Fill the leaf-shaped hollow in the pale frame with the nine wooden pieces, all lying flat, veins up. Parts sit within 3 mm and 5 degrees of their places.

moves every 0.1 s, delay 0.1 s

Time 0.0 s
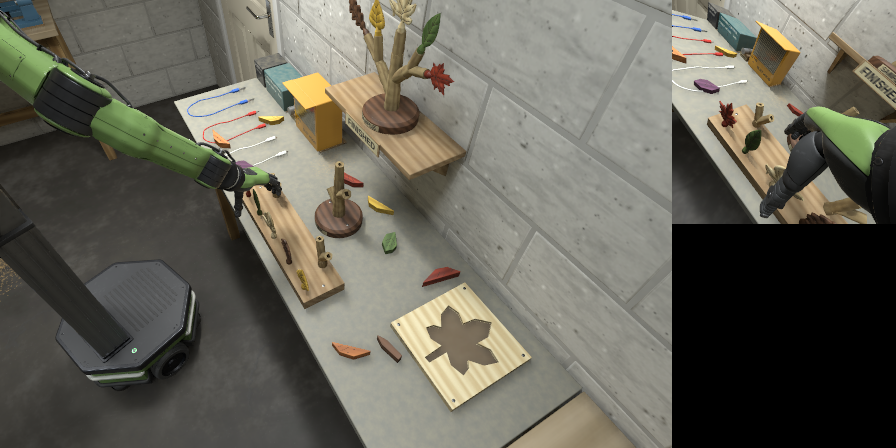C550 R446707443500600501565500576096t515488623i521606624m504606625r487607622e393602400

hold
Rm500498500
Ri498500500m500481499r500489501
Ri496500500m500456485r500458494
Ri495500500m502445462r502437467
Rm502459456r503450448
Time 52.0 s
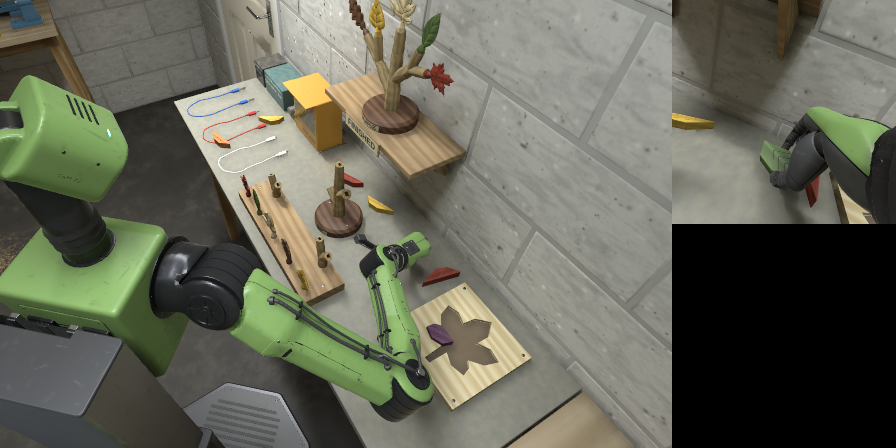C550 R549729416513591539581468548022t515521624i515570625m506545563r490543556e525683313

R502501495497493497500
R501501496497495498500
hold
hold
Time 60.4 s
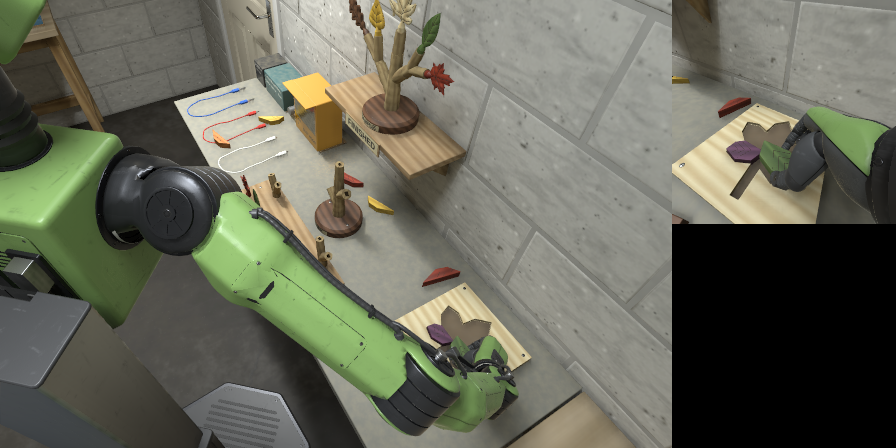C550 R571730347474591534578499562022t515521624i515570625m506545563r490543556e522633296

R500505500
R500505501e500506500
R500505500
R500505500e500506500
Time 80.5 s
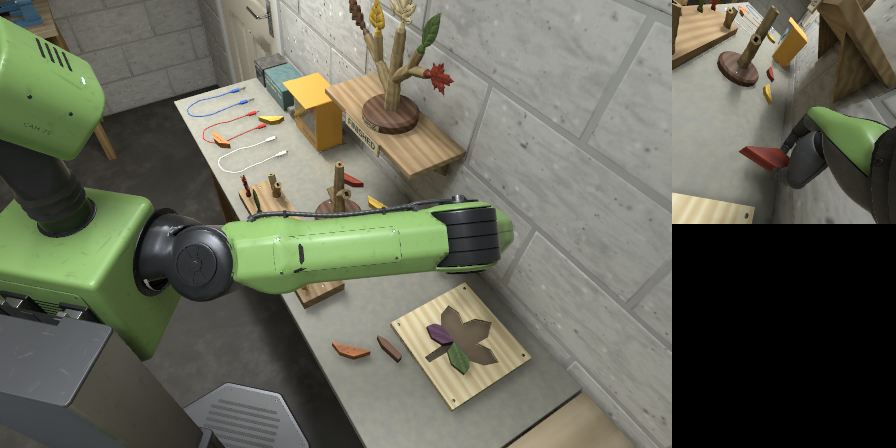C550 R570711407516599505475499597014t515526624i516565625m507545563r490543556e541614339

R499510483499497503500
R502512478499497503500
R507513472500496503500
R511513467500495502500
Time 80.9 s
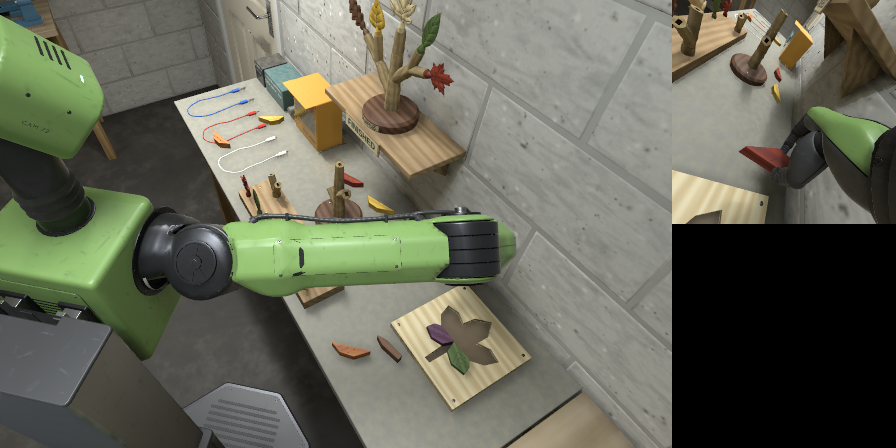C550 R570715400512599504471500596014t515526624i516565625m507545563r490543556e542616336

R516513463500495500500
R520511462500495498500
R520510463501496497500
R518509464501497497500
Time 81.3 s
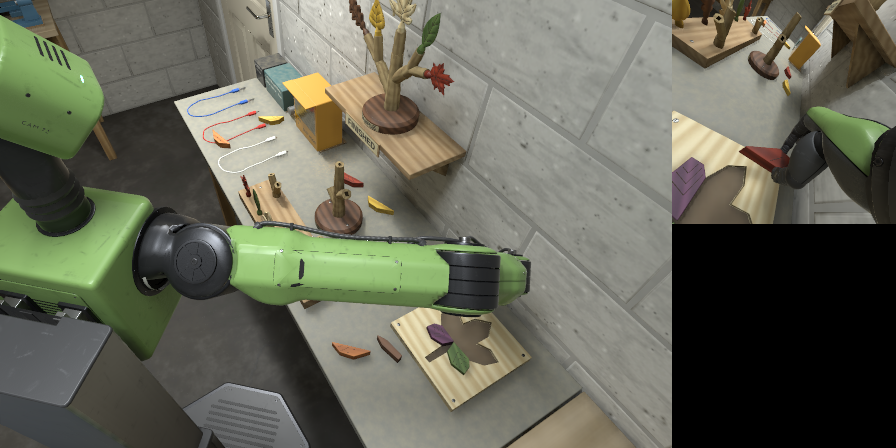C550 R577720384512599506464499593014t515526624i516565625m507545563r490543556e541623328

R513509468500497498500
R509509472500497498500
R505508479
R502506485500499499500
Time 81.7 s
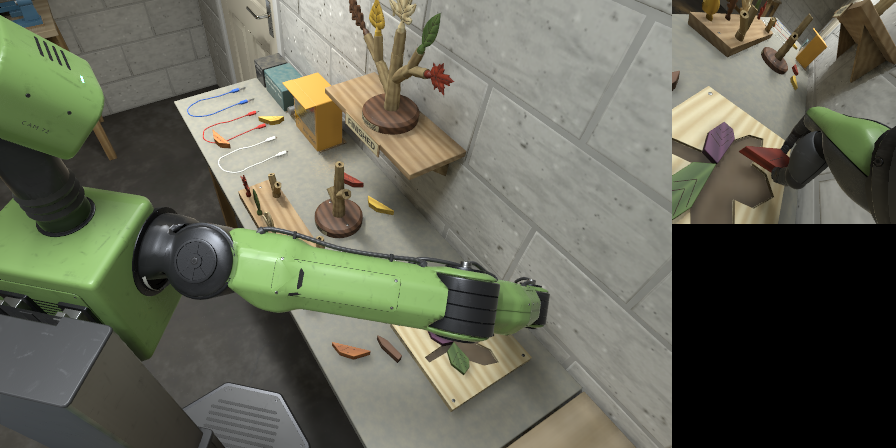C550 R581724371515599507461499592014t515526624i516565625m507545563r490543556e540627321

R501502492
hold
hold
R499500501
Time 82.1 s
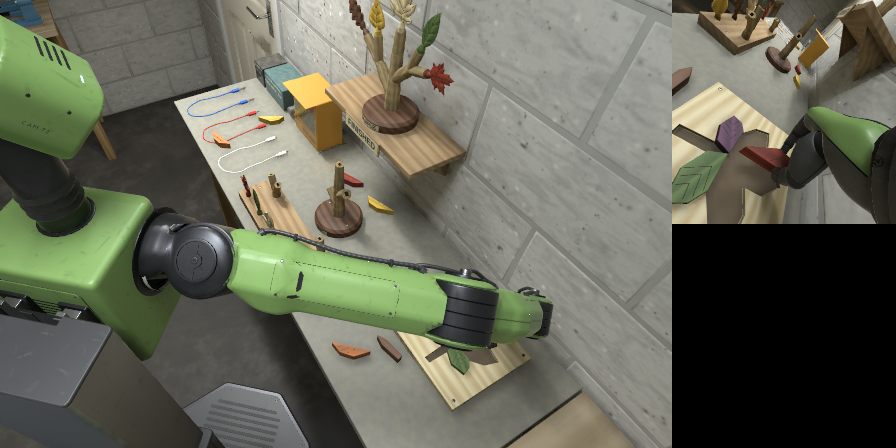C550 R582725368515599508460499592014t515526624i516565625m507545563r490543556e540629319

hold
hold
Rt502512497i501489497r500501500
hold
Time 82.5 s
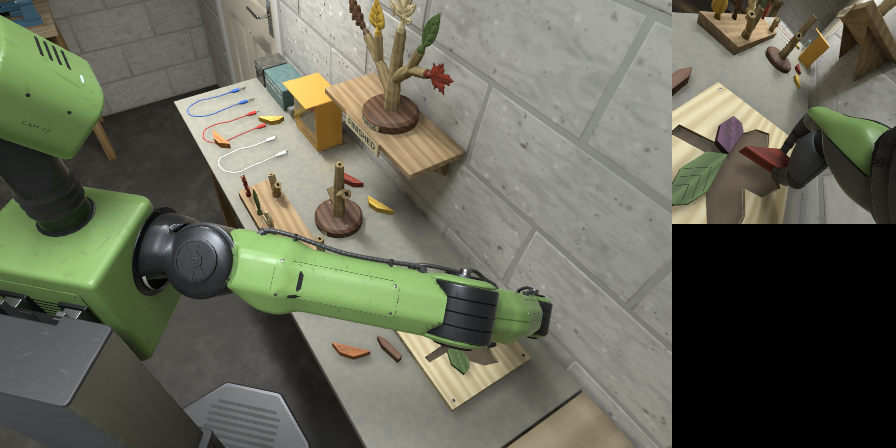C550 R582725368515599507460499592014t515526624i515565625m507545563r490543556e540629319

hold
hold
R499499501
hold
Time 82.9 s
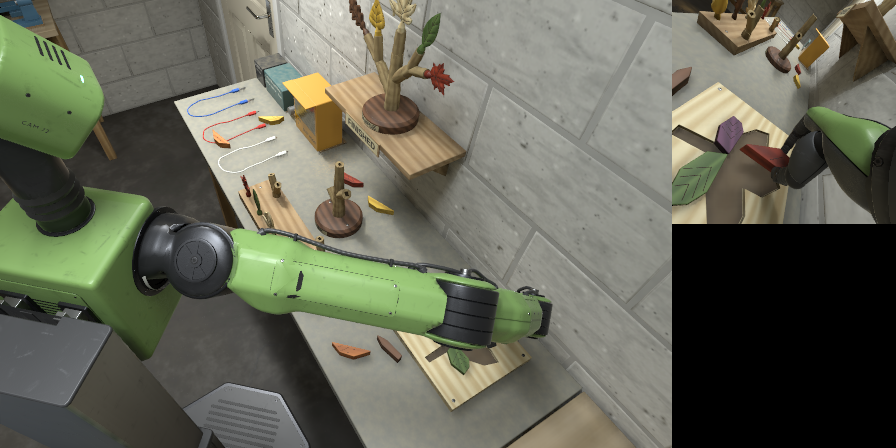C550 R582725368515599507460499592013t516526624i515565625m507545563r490543556e540629319

R498500501500499500500
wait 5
R500500500
R500501500
R500502500
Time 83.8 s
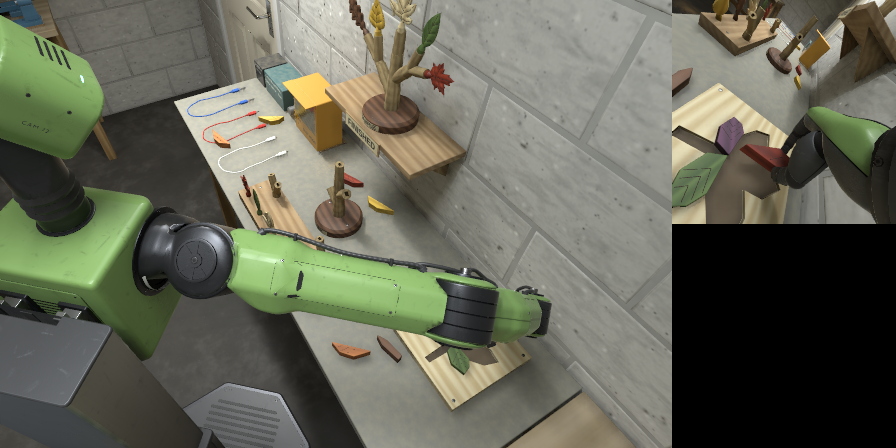C550 R581725369515599507459499591013t516526624i515565625m507545563r490543556e540629320

R500503500t500511497
R500503500
R500503500e500504500
R500503500
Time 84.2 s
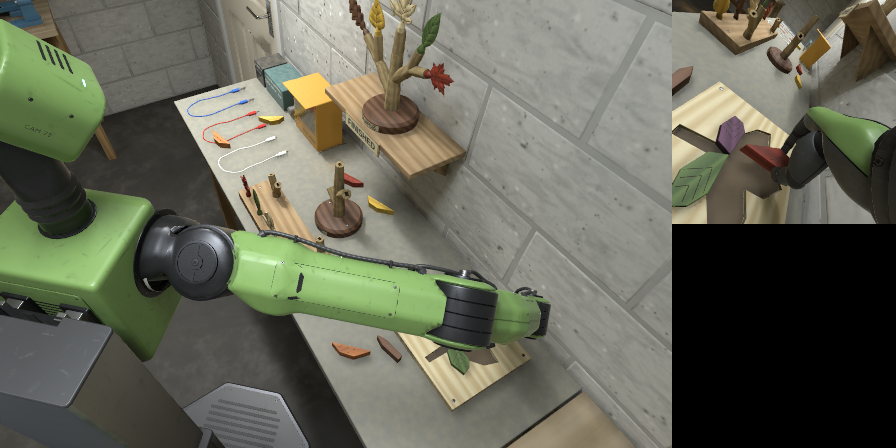C550 R581727369515599507459499591013t516526624i515565625m507545563r490543556e540630319

R500504500
R500504501
R500505501
R499505500
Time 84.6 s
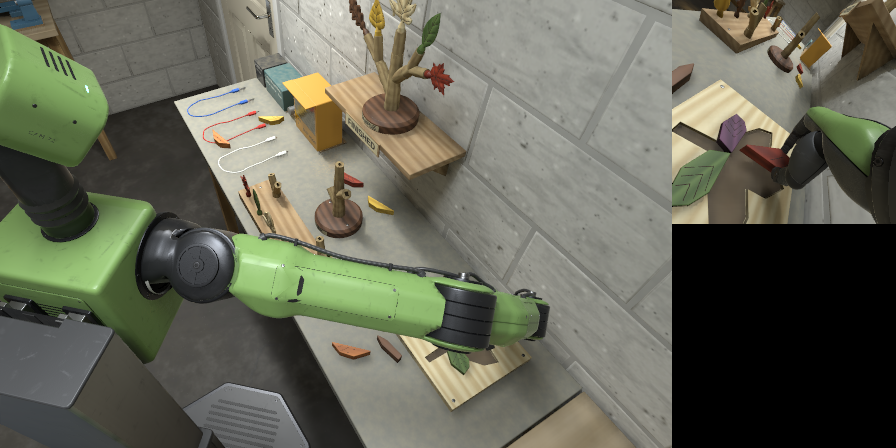C550 R581728369515599508459499591013t516526624i515565625m507545563r490543556e540632320

R499505500e500505500
R500505500
R500505500
R500505500e500505500
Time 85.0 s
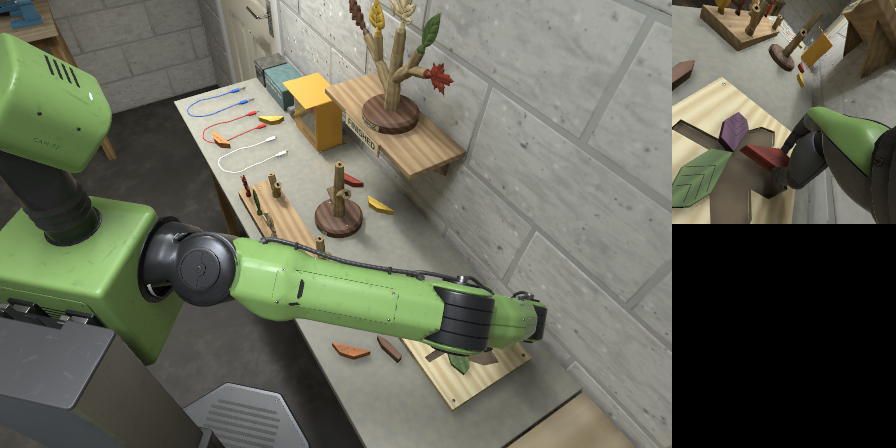C550 R581730369515599508459499591013t516526624i515565625m507545563r490543556e540634320

R500505500
R500505500
R500504500
R499504500
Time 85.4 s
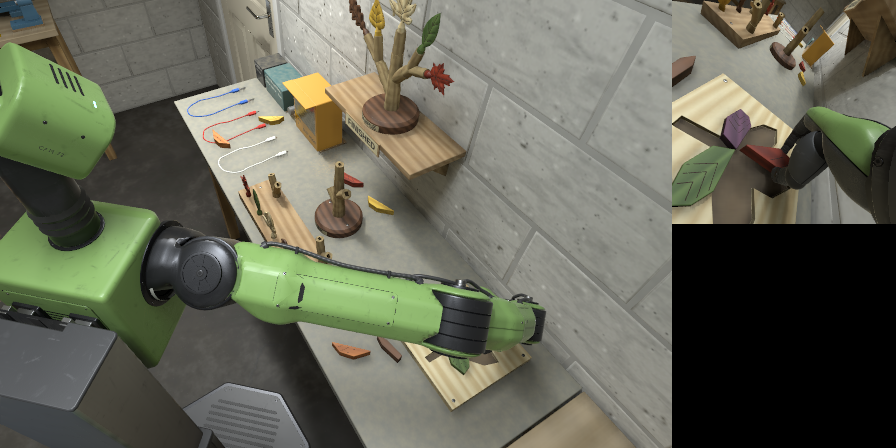C550 R581733369515599507459499591013t516526624i515565625m507545563r490543556e540636320

R499504500e500505500
R500504500
R500504500
R500503501e500504500
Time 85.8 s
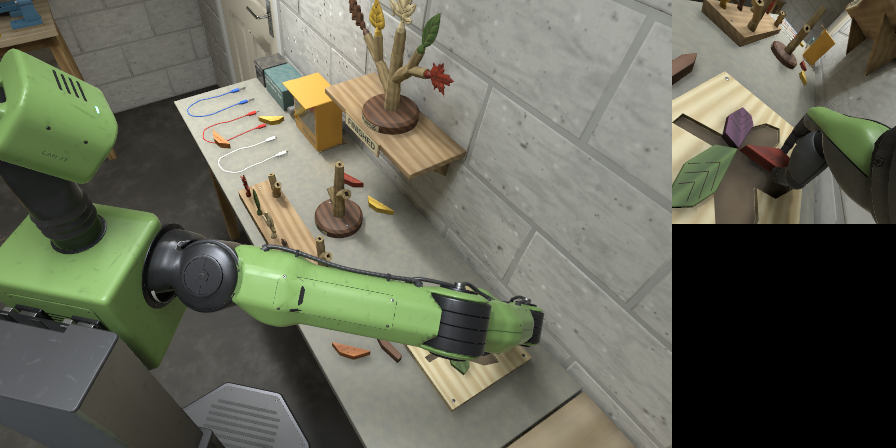C550 R581734369515599508459499591013t516526624i515565625m507545563r490543556e540638320

R500503500
R500502500
R500501500t499511498
R500501500
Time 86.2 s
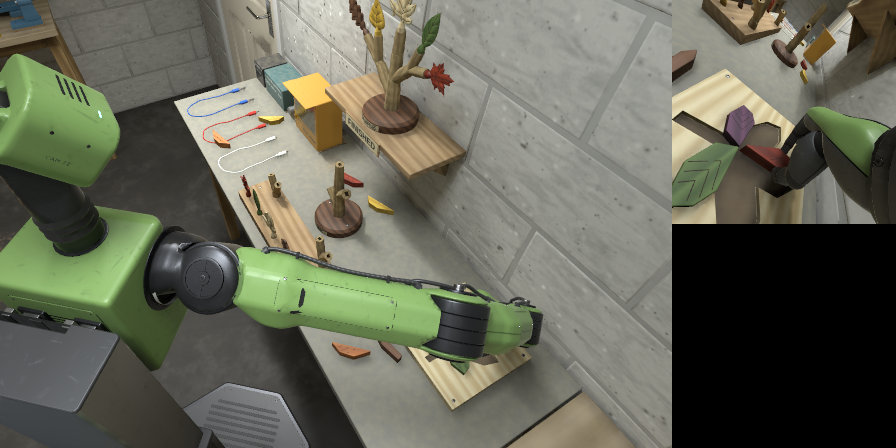C550 R581736369515599508459499591013t516526624i515565625m507545563r490543556e540639320

R500501500
hold
hold
hold
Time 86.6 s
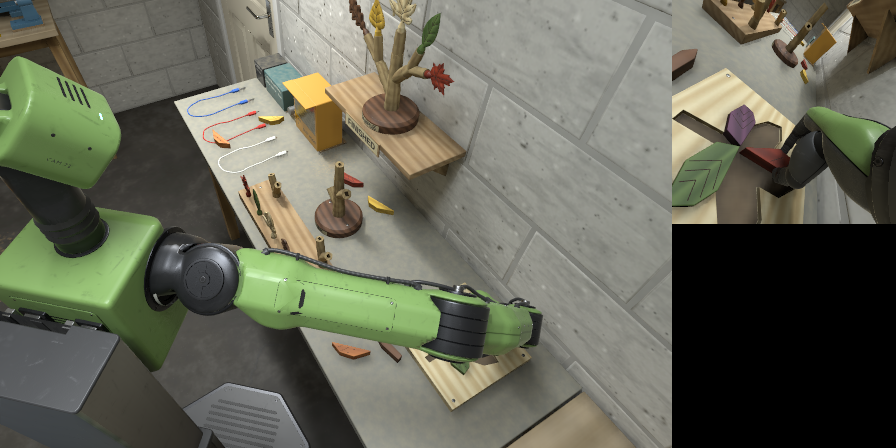C550 R581736369515599508459499591014t514526624i515565625m507545563r490543556e540640320

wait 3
Rt502512497
hold
hold
R499500501500501500500
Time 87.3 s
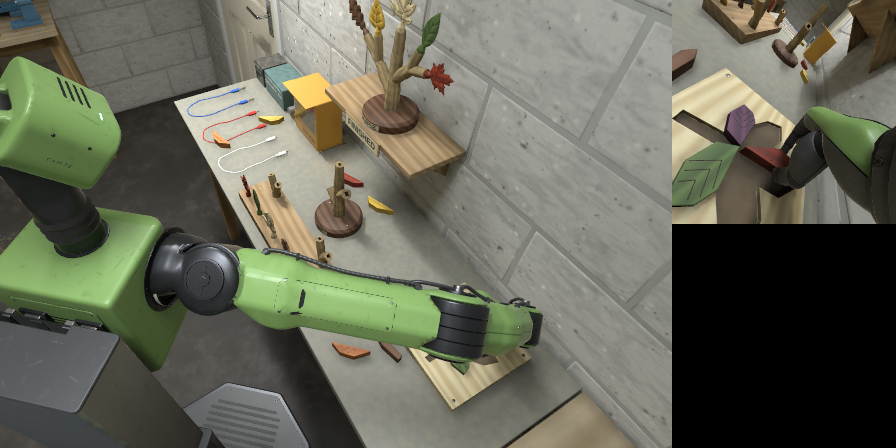C550 R581736369515599508459499591013t515526624i515565625m507545563r490543556e540640320

R499500501500502501500
hold
R500500501500501501500
R500500501500501500500
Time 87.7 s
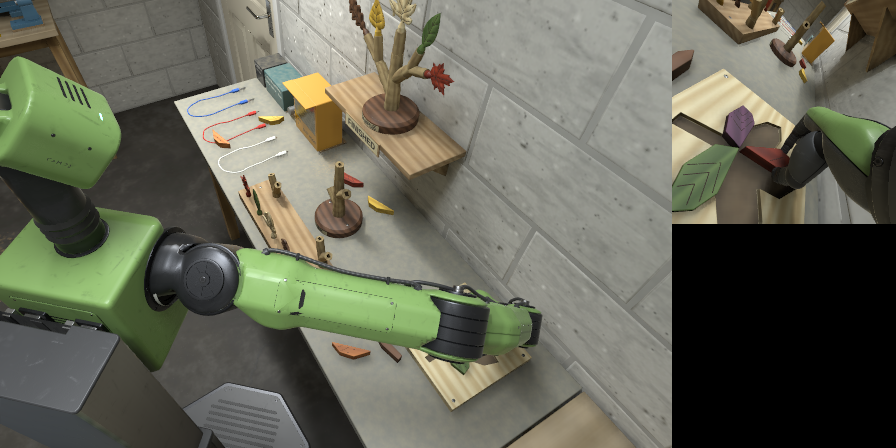C550 R581736369514599507461499592013t515526624i515565625m507545563r490543556e540640319

R500499501500501500500
hold
hold
R499500500
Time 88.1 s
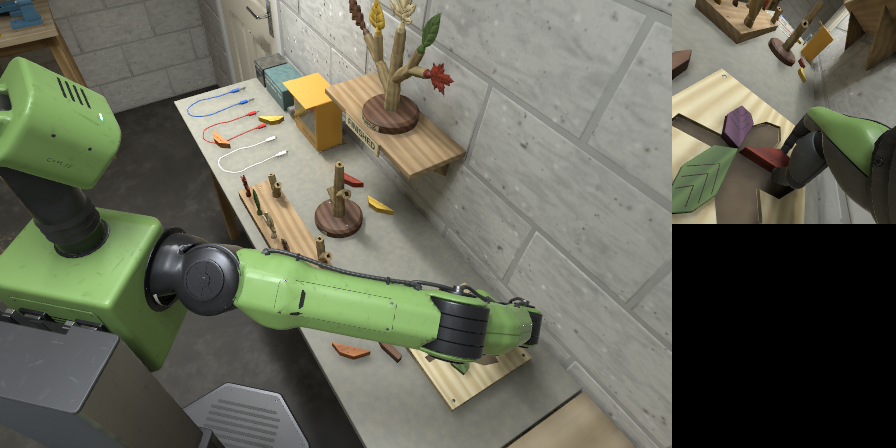C550 R581736369514599507462499592013t515526624i515565625m507545563r490543556e540640320

hold
hold
R499500501
hold
hold
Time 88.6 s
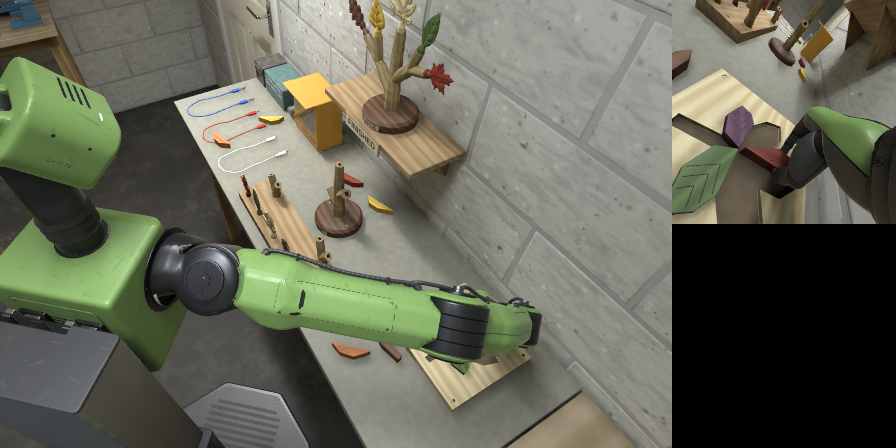C550 R581736369514599507462499592014t515526624i515564625m507545563r490543556e540640319

hold
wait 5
Rt501506499i501495499
Rt500501500i500500501
Rt500499500i500502500
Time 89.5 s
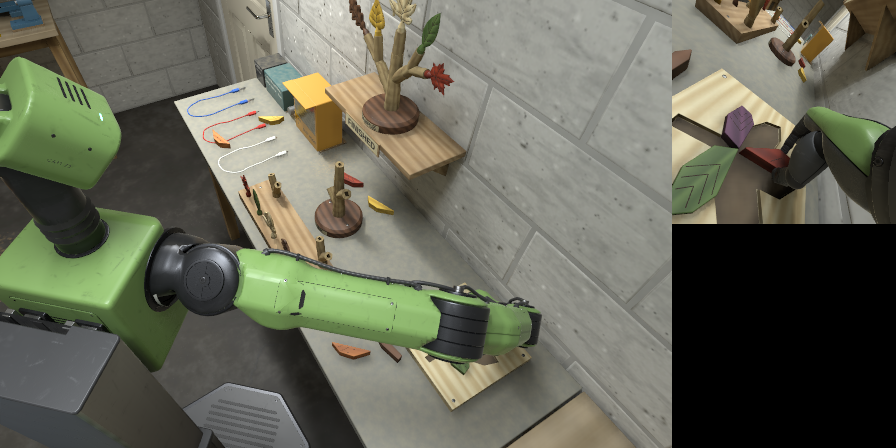C550 R581736369514599507462499592014t515526624i515565625m507545563r490543556e540640320

Rt500497500i500503500
R499500500t500496500i500504499
hold
Ri500503500m500500501
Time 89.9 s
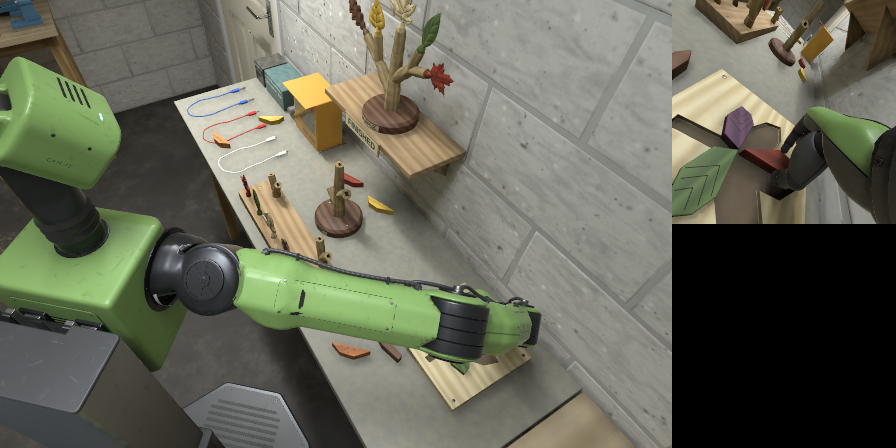C550 R581736369514599507462499592020t514522624i515569625m507545563r490543556e540640320

Rt501500500i500502500m500499505r500498504
Ri500502500m500498507r500499505
Rm500499507r500499505
Rm500500506r500499505
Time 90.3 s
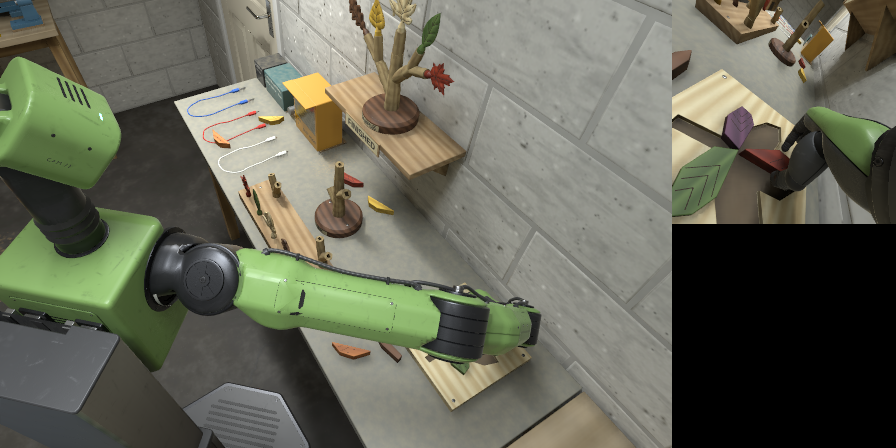C550 R581736369514599507462499592021t515521624i515571625m507543569r490542560e540640319

Rr500499504
Rr500499504
hold
R500499500m499500501
R500495500e500495501
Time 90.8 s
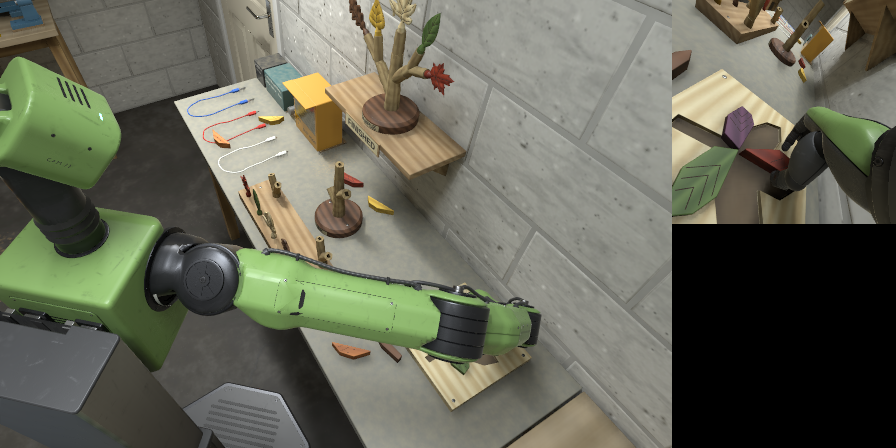C550 R581736369514599507462499592021t515521624i515572625m507543573r490541566e540640319

R500488500e500488501
R499480500e500481501
R499474500e500477501
R499470500e501474502
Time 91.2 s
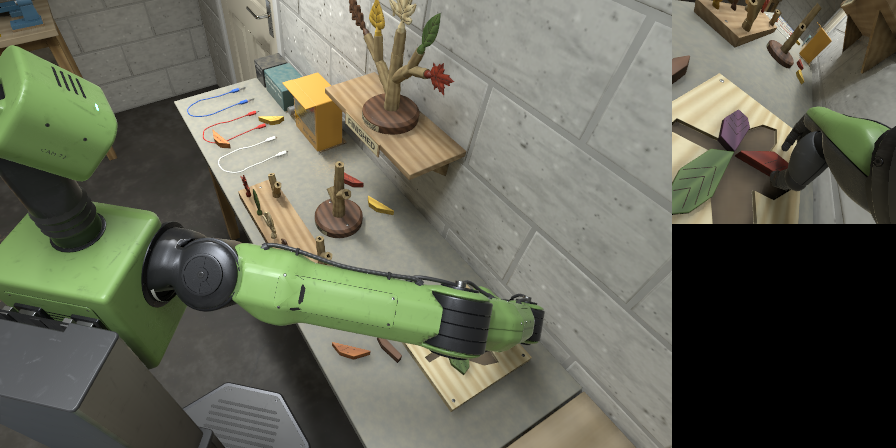C550 R581732369514599507462499592021t515521624i515572625m506543574r490541566e540636320

R499472500e500475502
R498474500e500476501
R498475499e500477501
R498474499e500477501
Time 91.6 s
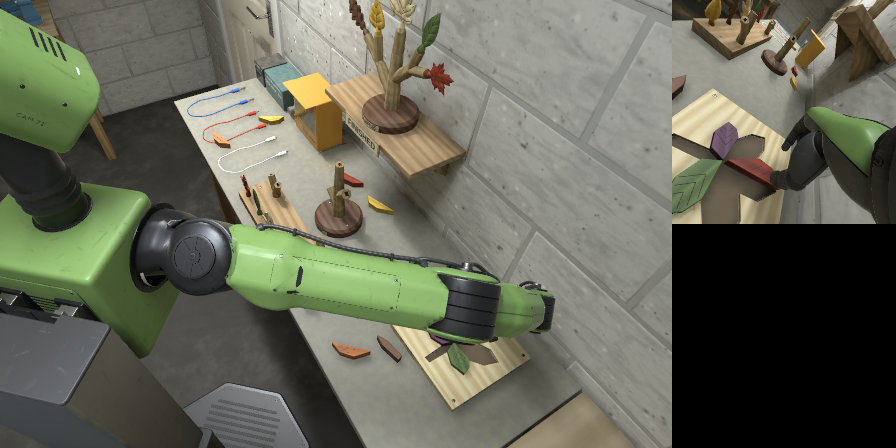C550 R581721370513599507461498592021t515521624i515572625m506543574r490541566e540625320

R498475499e500477500
R498480499e500478499
R498488499e500484498
hold
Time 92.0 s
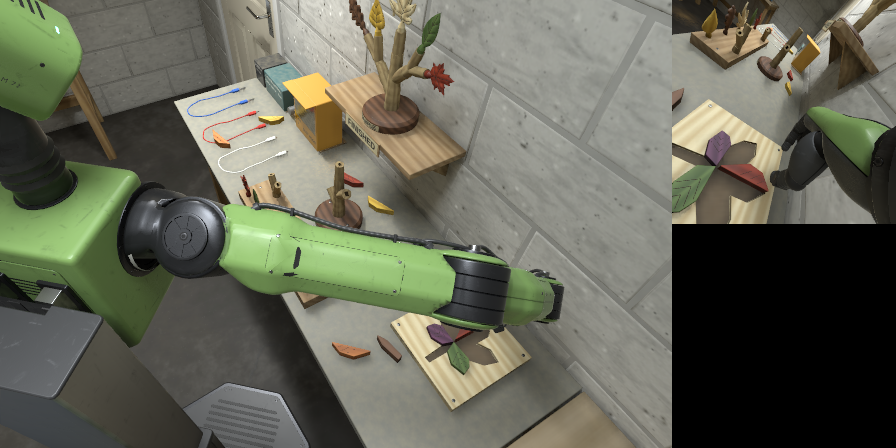C550 R581711369514599507462499592021t515521624i515572625m506543574r490541566e540615320

hold
R501500501
hold
hold
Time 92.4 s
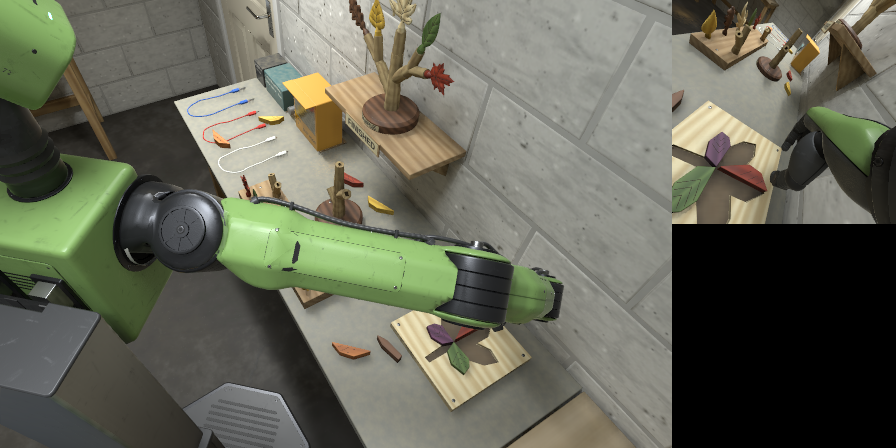C550 R581710369514599507462499592021t515521624i515572625m506543574r490541566e540614319

hold
hold
hold
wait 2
B500500497
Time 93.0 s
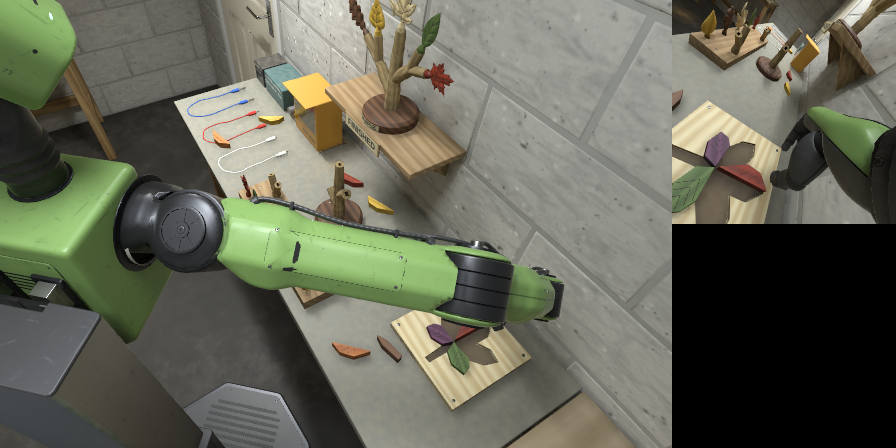C550 R581710369514599507462499592021t515521624i515572625m506543574r490541566e540614319

B500500484
B500500465
R500500497 B500500450
B500500446
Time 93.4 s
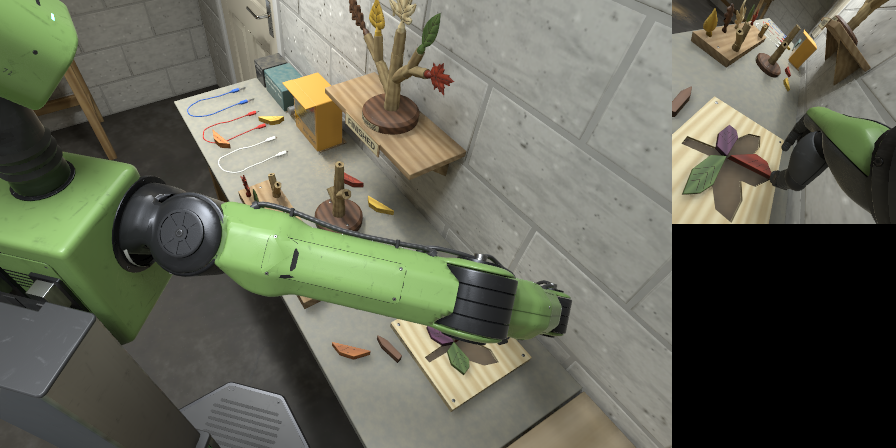C550 R583710359515599506468499595021t515521624i515572625m506543574r490541566e540614314

B500500452
B500500469
hold
R500499504
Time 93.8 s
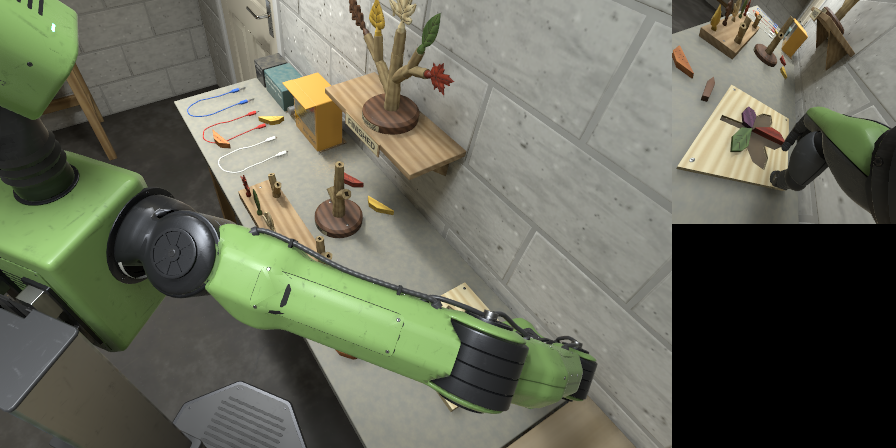C550 R586710337515599505479498598021t515521624i515572625m506543574r490541566e537614297

hold
hold
hold
R499500499
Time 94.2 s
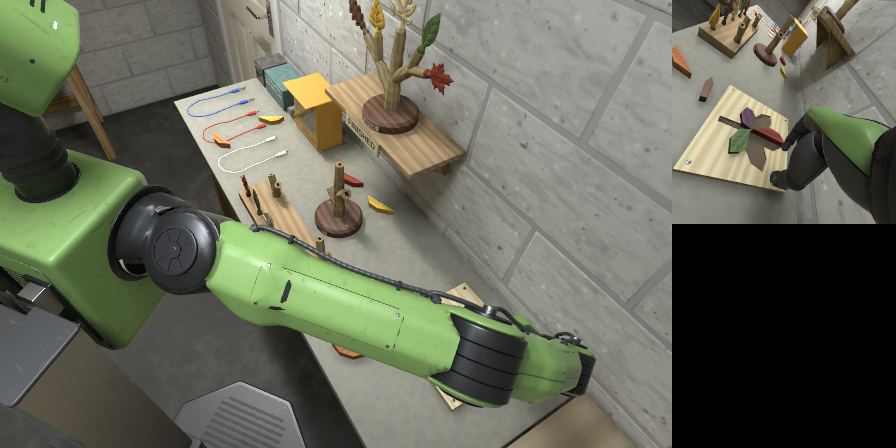C550 R586710339515599504479499598021t515521624i515572625m506543574r490541566e537614297

hold
hold
R495503503
R490507505
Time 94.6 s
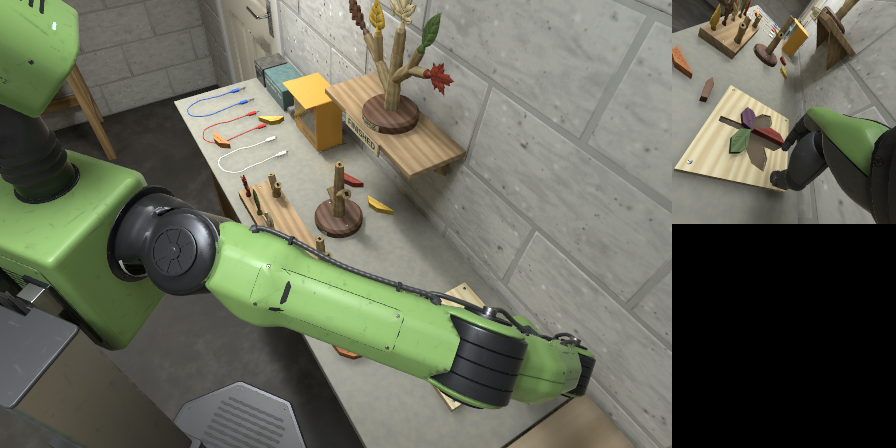C550 R586710339515599504479499598021t515521624i515572625m506543574r490541566e537614297

R483512508500501501500
R477515511
R469519515501502501500
R463520518501502501500
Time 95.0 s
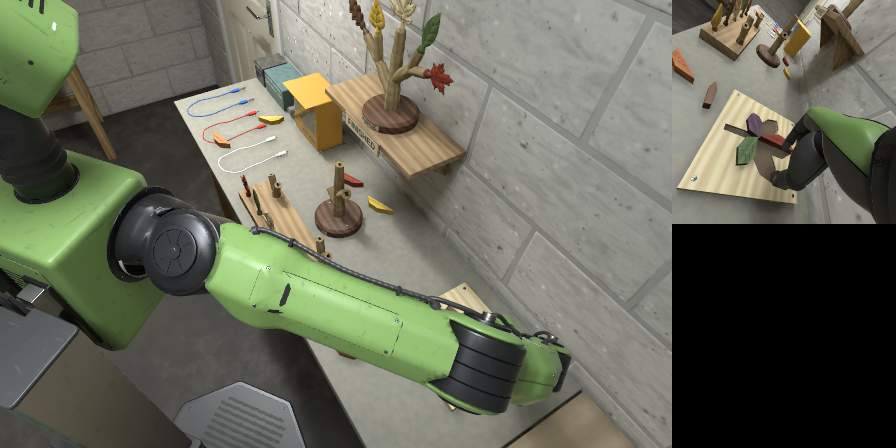C550 R578716343514599504480499598021t515521624i515572625m506543574r490541566e536614296

R459519518501503501500
R458517516501503501500
R458514514501504501500
R457512512501505501500
